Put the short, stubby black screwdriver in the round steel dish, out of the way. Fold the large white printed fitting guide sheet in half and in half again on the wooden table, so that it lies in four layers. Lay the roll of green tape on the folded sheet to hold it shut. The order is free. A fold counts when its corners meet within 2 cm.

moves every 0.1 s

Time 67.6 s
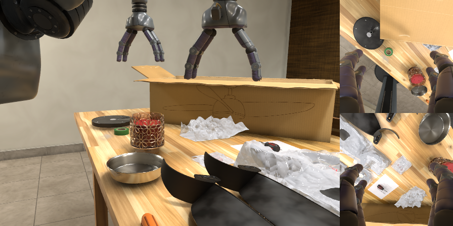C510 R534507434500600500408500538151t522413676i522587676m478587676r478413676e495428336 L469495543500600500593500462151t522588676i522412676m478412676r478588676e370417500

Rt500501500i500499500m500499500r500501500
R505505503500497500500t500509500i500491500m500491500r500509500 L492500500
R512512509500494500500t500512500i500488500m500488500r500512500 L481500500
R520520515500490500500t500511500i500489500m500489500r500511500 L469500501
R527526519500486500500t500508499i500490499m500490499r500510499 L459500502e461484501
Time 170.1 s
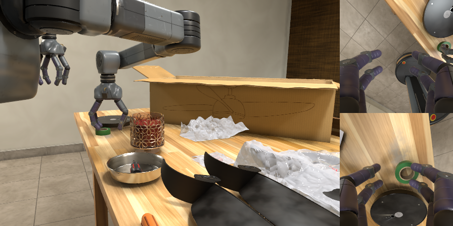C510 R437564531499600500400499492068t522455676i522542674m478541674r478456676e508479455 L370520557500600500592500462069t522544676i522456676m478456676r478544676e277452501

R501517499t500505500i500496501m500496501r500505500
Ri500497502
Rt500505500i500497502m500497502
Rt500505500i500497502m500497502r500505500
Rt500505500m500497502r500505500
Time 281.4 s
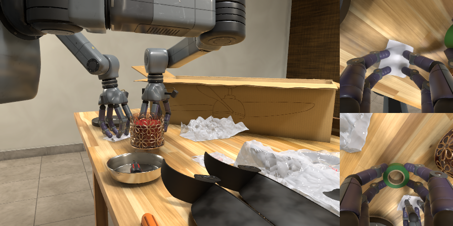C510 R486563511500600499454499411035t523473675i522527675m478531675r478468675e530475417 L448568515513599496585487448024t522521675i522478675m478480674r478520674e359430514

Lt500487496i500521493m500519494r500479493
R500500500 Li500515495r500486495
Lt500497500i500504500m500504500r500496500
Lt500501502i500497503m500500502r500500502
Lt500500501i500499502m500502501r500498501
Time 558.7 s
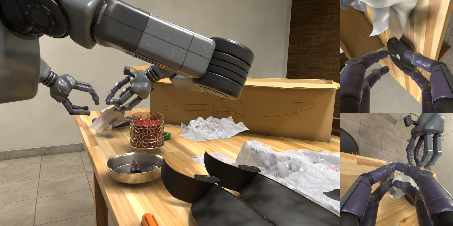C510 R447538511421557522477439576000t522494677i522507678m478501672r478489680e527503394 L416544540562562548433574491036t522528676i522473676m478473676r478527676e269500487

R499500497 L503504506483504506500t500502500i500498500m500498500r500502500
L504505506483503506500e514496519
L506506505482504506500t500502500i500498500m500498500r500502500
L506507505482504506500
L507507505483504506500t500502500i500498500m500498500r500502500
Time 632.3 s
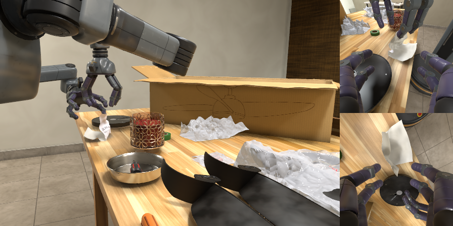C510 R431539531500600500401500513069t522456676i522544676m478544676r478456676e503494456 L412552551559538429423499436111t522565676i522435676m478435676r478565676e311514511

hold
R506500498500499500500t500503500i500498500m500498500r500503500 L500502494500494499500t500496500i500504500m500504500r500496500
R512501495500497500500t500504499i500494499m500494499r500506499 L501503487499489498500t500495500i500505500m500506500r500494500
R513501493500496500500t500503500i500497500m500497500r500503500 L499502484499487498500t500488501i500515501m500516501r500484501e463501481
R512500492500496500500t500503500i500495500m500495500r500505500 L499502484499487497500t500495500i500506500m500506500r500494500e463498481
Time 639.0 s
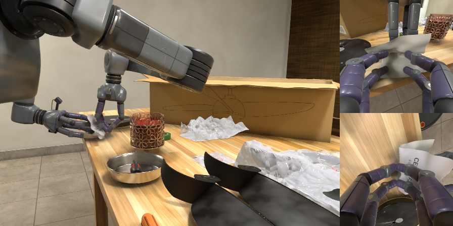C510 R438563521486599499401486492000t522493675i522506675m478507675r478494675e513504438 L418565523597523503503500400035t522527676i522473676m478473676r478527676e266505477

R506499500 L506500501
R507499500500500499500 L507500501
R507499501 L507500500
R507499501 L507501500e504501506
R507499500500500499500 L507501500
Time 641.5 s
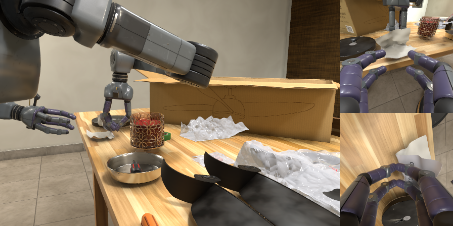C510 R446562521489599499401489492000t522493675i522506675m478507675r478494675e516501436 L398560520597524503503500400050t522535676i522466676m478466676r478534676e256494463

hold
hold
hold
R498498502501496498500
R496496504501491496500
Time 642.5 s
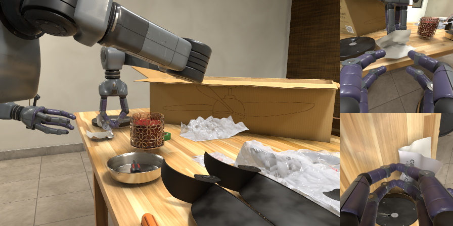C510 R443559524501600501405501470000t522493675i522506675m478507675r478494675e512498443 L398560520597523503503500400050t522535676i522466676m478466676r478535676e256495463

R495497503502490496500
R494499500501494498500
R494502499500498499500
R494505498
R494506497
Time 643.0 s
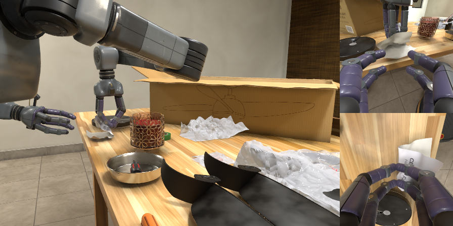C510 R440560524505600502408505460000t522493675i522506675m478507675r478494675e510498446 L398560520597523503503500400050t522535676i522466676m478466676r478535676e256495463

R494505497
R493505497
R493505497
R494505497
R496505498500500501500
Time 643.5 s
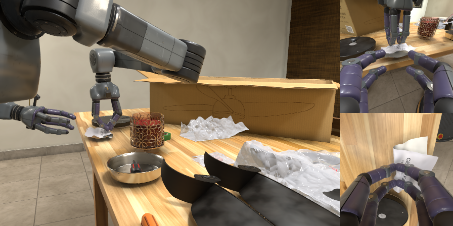C510 R437563523505600502408505460000t522493675i522506675m478507675r478494675e509499447 L398560520597523503503500400050t522535676i522466676m478466676r478535676e256495463

R498506499499500502500
R499507499499500502500
R498507499499500502500
R498507499499500502500
R498506499499500502500
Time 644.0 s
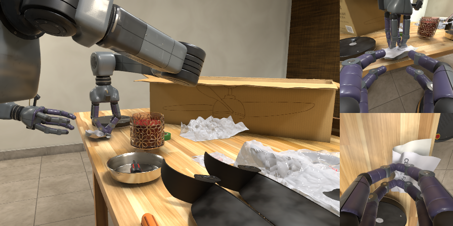C510 R435566522501600501408501460000t522493675i522506675m478506675r478494675e509501446 L398560520597523503503500400050t522535676i522466676m478466676r478535676e256495463

R499504499
hold
hold
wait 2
R501502500
R501503500
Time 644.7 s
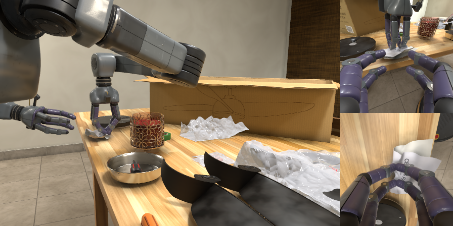C510 R435567522500600500408500460000t522493675i522506675m478507675r478494675e509502446 L398560520597523503503500400050t522535676i522466676m478466676r478535676e256495463

R500504500
R500505500
R501505500
R501505500
R500505500
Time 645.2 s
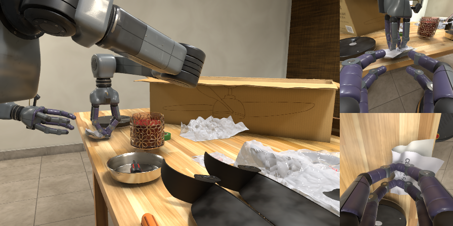C510 R435568522500600501408500460000t522493675i522506675m478507675r478494675e509502446 L398560520597523503503500400050t522535676i522466676m478466676r478535676e256495463

R500505500
hold
hold
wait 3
R503497500
R505490501
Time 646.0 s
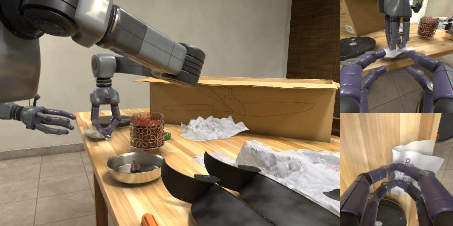C510 R436567522500600500408500460000t522493675i522506675m478507675r478494675e509502446 L398560520597523503503500400050t522535676i522466676m478466676r478535676e256495463

R506485502
R506483503
R509484504500496500500
R513485505500491500500
R514485506500489500500
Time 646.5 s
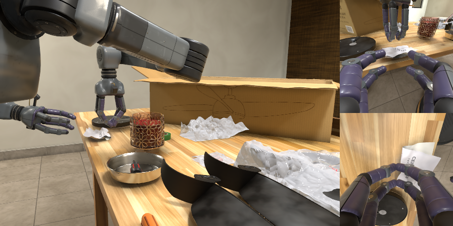C510 R441558524500600500412500452000t522493675i522506675m478507675r478494675e511498445 L398560520597523503503500400050t522535676i522466676m478466676r478535676e256495463

R515485506500489500500
R514485506500490500500
R513486505500489500500t500514493i500479489m500479489r500522489
R508491503500487500500t500507497i500488495m500489495r500512495
R502497501500485500500t500501499i500498499m500498499r500503499
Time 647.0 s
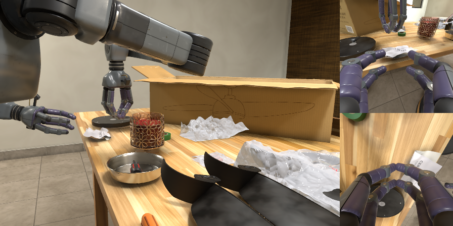C510 R447552527499600501425500433000t522493676i522506676m478507675r478493676e513494444 L398560520597523503503500400050t522535676i522466676m478466676r478535676e256495463

R499500500500483499500t500500499m500498499r500503498
R499501500500483499500r500503498
R500501500500483500500m500497498r500503498
R500500499500483500500i500498499
R500499499500483500500
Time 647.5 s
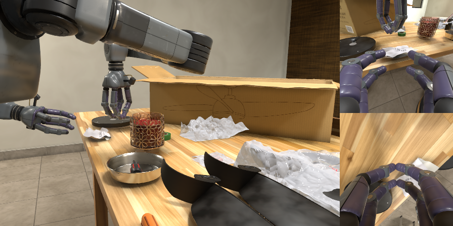C510 R446552527500600500451500413000t522491675i522507675m478509675r478492675e513493444 L398560520597523503503500400050t522535676i522466676m478466676r478535676e256495463

R499500500500483500500
R500500500500483500500m500497499
R500500500500483500500
R500500500500484500500i500497499
R499500499500484500500
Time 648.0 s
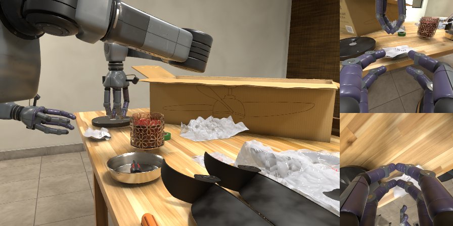C510 R446552527500600500482500402000t522491675i522507675m478509675r478493675e514492445 L398560520597523503503500400050t522535676i522466676m478466676r478535676e256495463

R499500499500483500500
R499500500500483500500
R499500500500483500500
R499500500500483500500
R500499499500483500500
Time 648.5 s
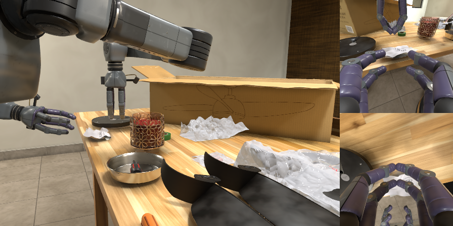C510 R446552527500600500515500401000t522491675i522507675m478509675r478493675e514491445 L398560520597523503503500400050t522535676i522466676m478466676r478535676e256495463

R500499499500483500500
R500500500500483500500
R500500500500485500500
R500500500500491500500
hold
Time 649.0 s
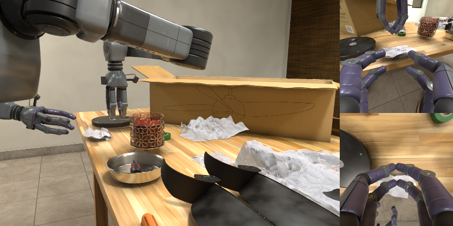C510 R446552526500600500539500408000t522491675i522507675m478509675r478493675e514490445 L398560520597523503503500400050t522535676i522466676m478466676r478535676e256495463

hold
R497502499500501499500m500497499
R494505498501503498500t500500499i500500499m500500499r500500499
R494506498501503498500t500495500i500506500m500506500r500493500
R494506498501503499500t500493501i500509501m500508501r500491501
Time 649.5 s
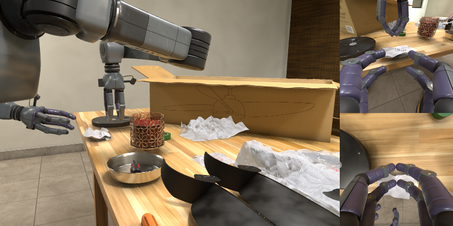C510 R444554526502600501536500407002t522488675i522510675m478511675r478490675e513491446 L398560520597523503503500400050t522535676i522466676m478466676r478535676e256495463

R494506498501503499500t500490501i500513501m500512501r500487501
R494506498500503498500t500494501i500508501m500507501r500493501
R493506498500503498500t500493500i500508500m500508500r500492500
R493506498501503498500
R494506498501504498500t500494500i500507500m500506500r500493500
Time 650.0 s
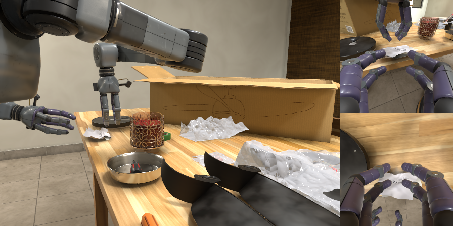C510 R440557525506600502530500405026t522477676i522522676m478523676r478477676e511492448 L398560520597523503503500400050t522535676i522466676m478466676r478535676e256495463

R495506498
R496507499500502500500i500503500r500497500
R498507500500501500500
R500507500r500501500
R501507500m500499500
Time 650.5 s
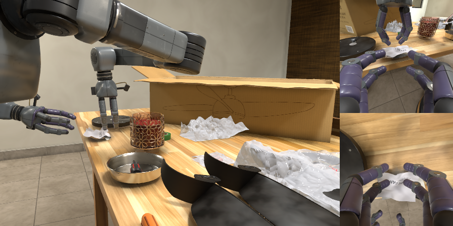C510 R439561524506600502528500404033t522474676i522526676m478526676r478474676e510493449 L398560520597523503503500400050t522535676i522466676m478466676r478535676e256495463

R500508500
R500507500
R500507500
R500507499
R500507499
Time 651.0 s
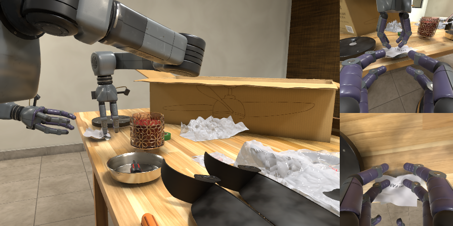C510 R439565524506600502528500404033t522474676i522526676m478525676r478475676e510495448 L398560520597523503503500400050t522535676i522466676m478466676r478535676e256495463

R500507500
R500508500
R500507500
R500504500m500501500
R500503500
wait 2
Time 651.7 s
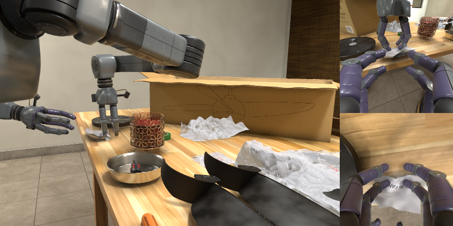C510 R439568525506600502528500404033t522474676i522526676m478525675r478475676e509496448 L398560520597523503503500400050t522535676i522466676m478466676r478535676e256495463

R501504500m500502501
Rt500498500i500502500m500504501r500497500
Rm500505502r500496500
hold
R500504499m500506502r500496501
Rt500497500i500503500m500508502r500493501
Rm500509502r500493501
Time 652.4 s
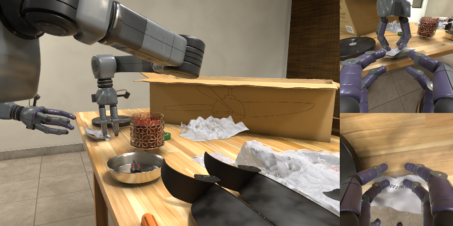C510 R439568524506600502528500404039t522471676i522529676m478526675r478473675e509496448 L398560520597523503503500400050t522535676i522466676m478466676r478535676e256495463

Rm500510502r500492501
Rm500511502r500492501
Rt500498500i500502500m500514502r500490501
Ri500502500m500515503
Rm500515503r500490502
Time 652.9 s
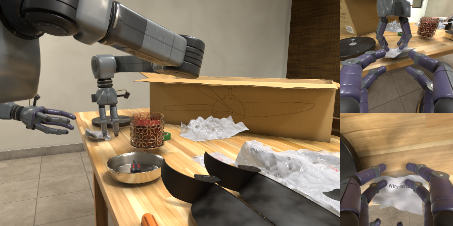C510 R439568525506600502528500404045t522468676i522532676m478530675r478467675e509496448 L398560520597523503503500400050t522535676i522466676m478466676r478535676e256495463

Rm500514503
Rt500497500i500503500m500517502r500491501
Rm500517502r500491501
hold
hold
Rt500497500i500503500m500516501r500492501
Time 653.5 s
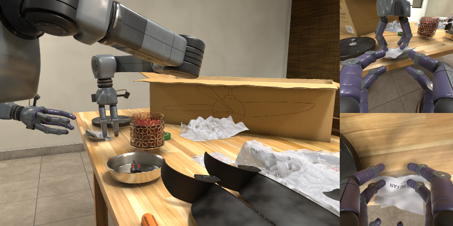C510 R439568525506600502528500404051t522465676i522535676m478535676r478462676e509496448 L398560520597523503503500400050t522535676i522466676m478466676r478535676e256495463

Rm500517501
Rt500498500
hold
R502504498t500498500i500503500m500516501r500491501
Rm500516501r500490501
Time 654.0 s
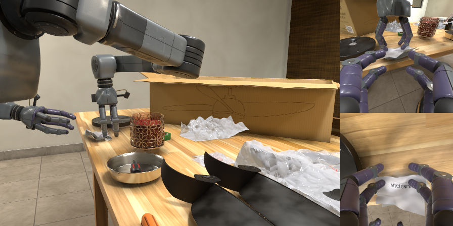C510 R439568525506600502528501404056t522462676i522538676m478539675r478462676e509496448 L398560520597523503503500400050t522535676i522466676m478466676r478535676e256495463

hold
hold
Rt500497500i500503500m500517501r500488501
Rm500518501r500487501
Rr500486501
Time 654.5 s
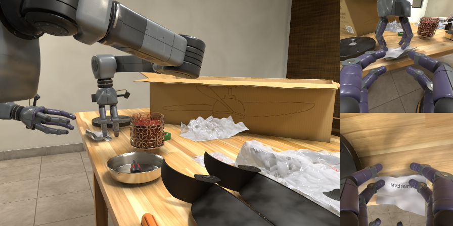C510 R439568524506600502528501404063t522459676i522541676m478541675r478461676e510496448 L398560520597523503503500400050t522535676i522466676m478466676r478535676e256495463

Rm500518501r500486501
Rt500497500i500503500m500521501r500483501
Rm500521501r500482501
Rm500522501
Rr500482501
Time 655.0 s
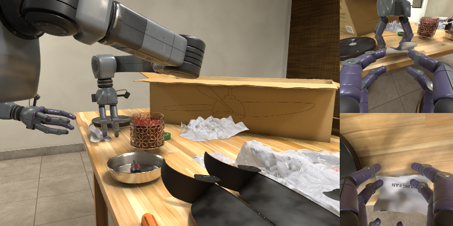C510 R439568524506600502528500404069t522456676i522544676m478548676r478451677e510496448 L398560520597523503503500400050t522535676i522466676m478466676r478535676e256495463

Rr500489499
Rm500508500r500497500
Rm500502500r500501500
Rm500499500r500507500
Rm500496501r500509500
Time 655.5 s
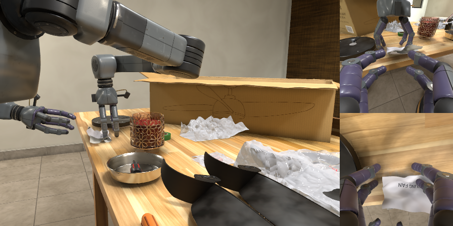C510 R439568524506600502528500404070t522455676i522544676m478559676r478443676e509496448 L398560520597523503503500400050t522535676i522466676m478466676r478535676e256495463

Rm500493501r500511500
Rm500491501r500511500
Rm500488500r500510500
Rm500487500r500509500
Rm500486500
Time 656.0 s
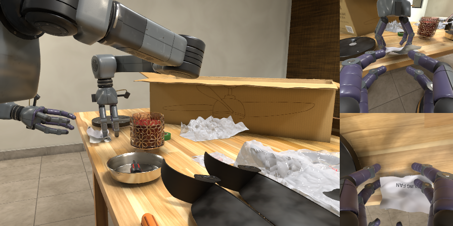C510 R439568524506600501528500404070t522455676i522544676m478552676r478455676e509496448 L398560520597523503503500400050t522535676i522466676m478466676r478535676e256495463

Rm500488500
Rm500488500
hold
Rm500488500
Rm500489499
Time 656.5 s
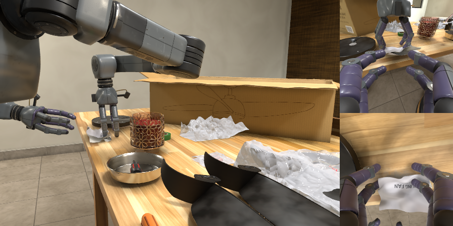C510 R439568524506600501528500404070t522455676i522544676m478547676r478456676e510496448 L398560520597523503503500400050t522535676i522466676m478466676r478535676e256495463

Rm500489499
Rm500489499
Rm500492499
hold
Rm500495500
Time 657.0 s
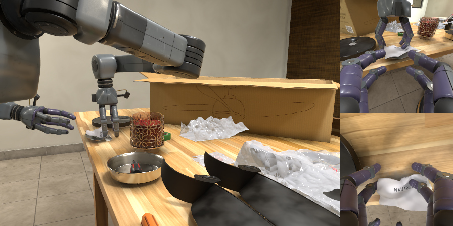C510 R439568524506600502528500404070t522455676i522544676m478540675r478456676e510496448 L398560520597523503503500400050t522535676i522466676m478466676r478535676e256495463

Rm500497500r500503500
hold
Rm500499501
Rr500502500
R501503499t500499500i500501500m500501501r500501500
R501500499m500503501
R501497500t500498500i500502500m500505501r500499500
R501495500m500505500
R501492500t500496500i500505500m500507500r500495500
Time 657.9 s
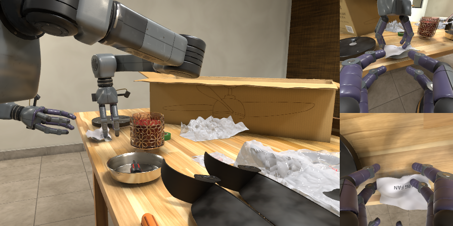C510 R439567524506600502528500404073t522454676i522546676m478544676r478456676e510496448 L398560520597523503503500400050t522535676i522466676m478466676r478535676e256495463

R503490500500499500500r500494500
R504489499500498501500t500494500i500507500m500507500r500492500
R504489499500498501500
R505489499500498501500t500493500i500506500m500507500r500493500
R506489500499498501500
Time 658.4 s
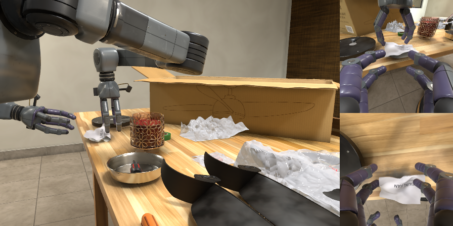C510 R441561524505600502531501405087t522447676i522553676m478553676r478447676e512493446 L398560520597523503503500400050t522535676i522466676m478466676r478535676e256495463

R505489500499499501500t500494500i500506500m500507500r500493500
R504489500500499501500
R504492499500499501500
R502496499
hold
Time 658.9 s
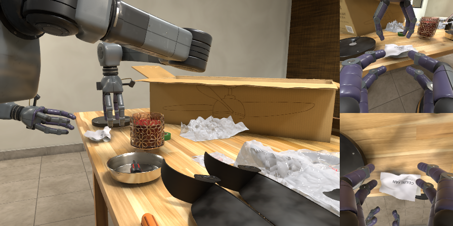C510 R443556524503600502533501405099t522441676i522559676m478559676r478441676e514492445 L398560520597523503503500400050t522535676i522466676m478466676r478535676e256495463

hold
hold
hold
hold
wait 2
R499501498500507500500t500503500i500498500m500498500r500503500
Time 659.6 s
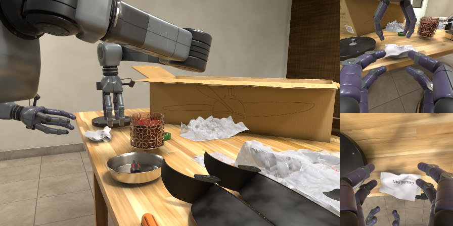C510 R443556524503600502531501405099t522441676i522559676m478559676r478441676e513492445 L398560520597523503503500400050t522535676i522466676m478466676r478535676e256495463

R498501496500514500500t500505500i500496500m500496500r500505500
R498500496500517500500t500512500i500485500m500485500r500516500
R499500496500517501500t500506500i500494500m500494500r500505500
R498500495500517501500t500505500i500496500m500496500r500505500
R498500495500517500500t500504500i500495500m500495500r500505500
